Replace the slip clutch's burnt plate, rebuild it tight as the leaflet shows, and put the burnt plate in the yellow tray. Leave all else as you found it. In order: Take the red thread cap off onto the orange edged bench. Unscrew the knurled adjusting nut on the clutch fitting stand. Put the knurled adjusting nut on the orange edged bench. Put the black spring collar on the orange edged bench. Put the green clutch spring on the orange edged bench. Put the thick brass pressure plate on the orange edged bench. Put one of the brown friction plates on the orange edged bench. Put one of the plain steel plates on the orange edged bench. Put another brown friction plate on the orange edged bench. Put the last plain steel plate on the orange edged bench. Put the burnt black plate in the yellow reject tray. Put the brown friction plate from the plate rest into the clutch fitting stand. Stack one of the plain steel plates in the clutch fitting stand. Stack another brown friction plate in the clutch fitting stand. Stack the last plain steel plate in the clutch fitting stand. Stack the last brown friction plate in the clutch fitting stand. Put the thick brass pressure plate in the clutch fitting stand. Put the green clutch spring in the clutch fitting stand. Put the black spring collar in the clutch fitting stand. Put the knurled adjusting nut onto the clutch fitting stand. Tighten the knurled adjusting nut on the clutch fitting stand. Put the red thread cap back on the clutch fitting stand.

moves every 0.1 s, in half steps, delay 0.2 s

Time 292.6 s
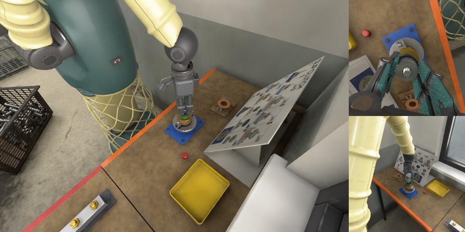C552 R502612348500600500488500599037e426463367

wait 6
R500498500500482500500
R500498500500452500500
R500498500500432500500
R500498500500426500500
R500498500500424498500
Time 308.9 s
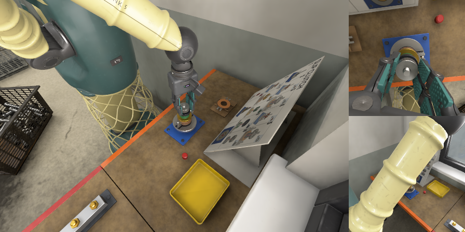C552 R502611347501600500411501454037e412478323

R500500502500422500500
R500500500500422500500
R500500500500422500500
R500500502500424498500
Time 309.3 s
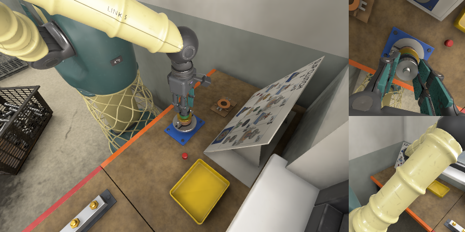C552 R502611348501600501453501412037e409487311

R500498502500432498500
R500498500500462500500
hold
hold
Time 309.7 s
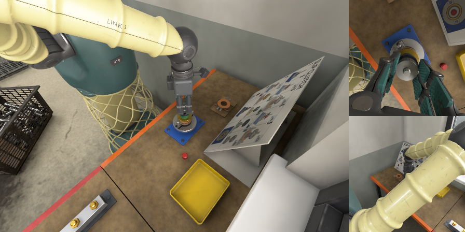C552 R502611348501600501508501400037e407495303

R500500500500500500500
R500498500
hold
R500496500
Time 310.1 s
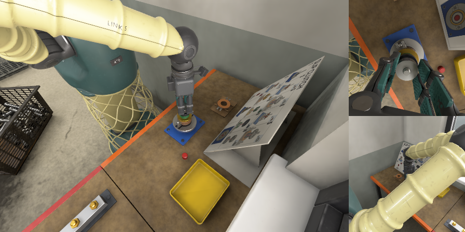C552 R503611348501600501513501401037e407495303

R500496500
hold
R500496502
hold
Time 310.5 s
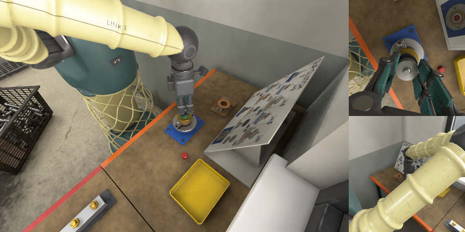C552 R503611348501600501513501401037e407495303

hold
R500498500
hold
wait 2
R500498500
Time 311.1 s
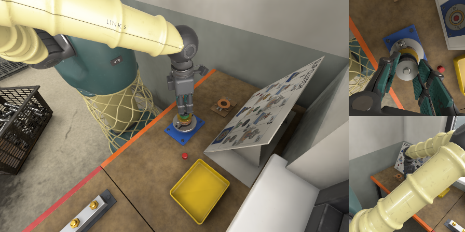C552 R503610348501600501513501401037e406495303

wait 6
R500494502
R500492502
R500492500
R500492500
R500490502
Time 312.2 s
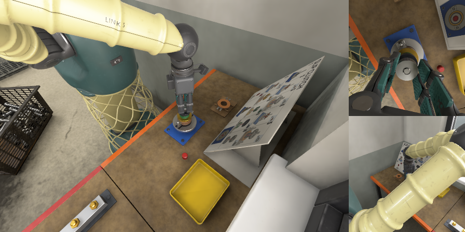C552 R502609348501600501513501401037e406495303

R500488502
R500488500
R500488500
R500488500
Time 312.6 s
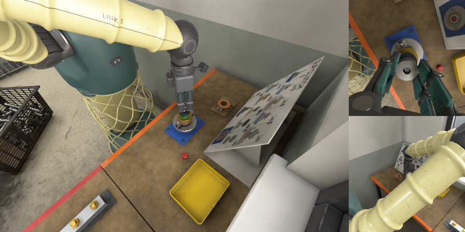C552 R502607348501600501513501401037e405494303

R500488500
R500488500
R500488500
R500488500
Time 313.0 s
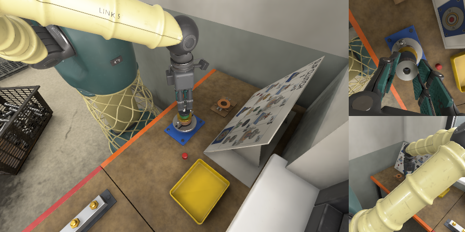C552 R502605348501600501513501401037e404493303

R498488500
R498488500
R500490500
R502494502
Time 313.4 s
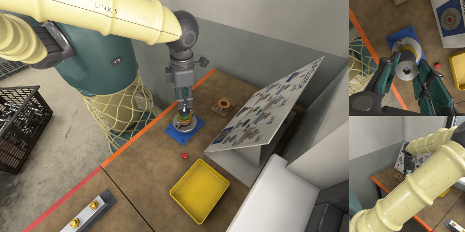C552 R502602347501600501513501401037e403492304

hold
hold
R500498500
R500498500500502500500
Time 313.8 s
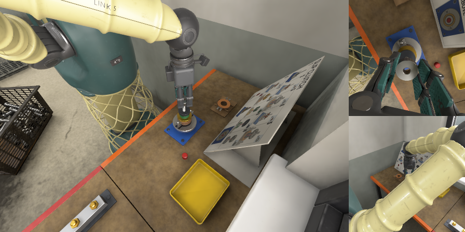C552 R502601347501600501513501401037e403492304

R500498498500506500500
R498498494500512500500
R497498488500520500500
R495498484500528500500
R495498482498532500500
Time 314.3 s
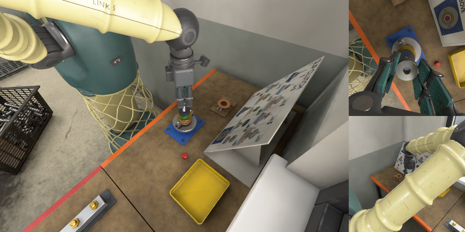C552 R502601347501600501508501400037e402491304

R495498482498534502500
R495498482500534502500
R495498480500534500500e492492504
R495500478498534500500
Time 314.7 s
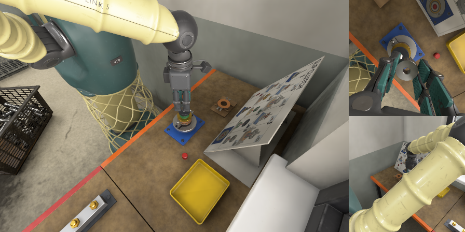C552 R501601342500600500481500402037e400487307

R495500476498532500500
R495500476500532500500
R494502474500534500500
R490508469500534500500
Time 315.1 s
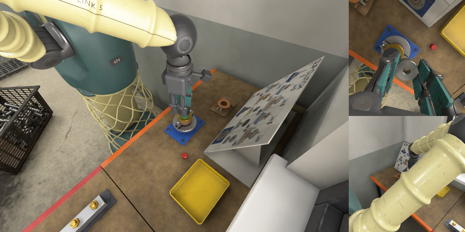C552 R500601337500600500457500410037e398485308

R488510467500534500500
R488512467498534500500
R488512467498534500500
R488512467500534500500
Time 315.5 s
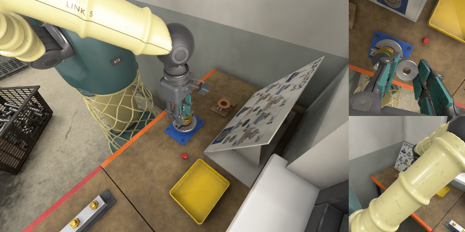C552 R498603331500600500437500422037e397484309

R490514465500534500500
R490514465500532500500
R492514467500532500500
R492512469500534500500
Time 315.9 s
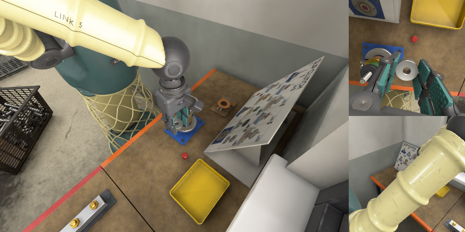C552 R495606323500600500419500441037e396483310

R492510469498534500500
R492510467498534500500e500498502
R490510467500532500500
R490512467500532500500
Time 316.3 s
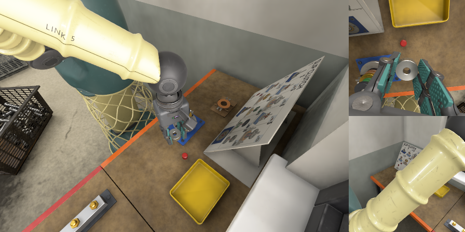C552 R493610315500600500406500467037e396482311

R490512469500534500500
R492512471500534500500
R492514471498534500500
R491518475498534500500
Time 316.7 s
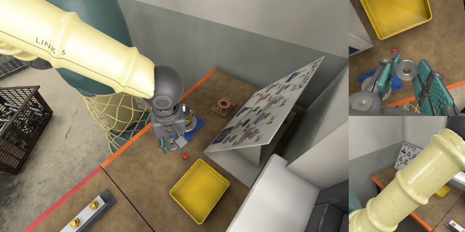C552 R491612309500600500401500489037e395482311

R493522484500534500500
R496526494500532500500
R500530500500532502500
R502530502500534500500
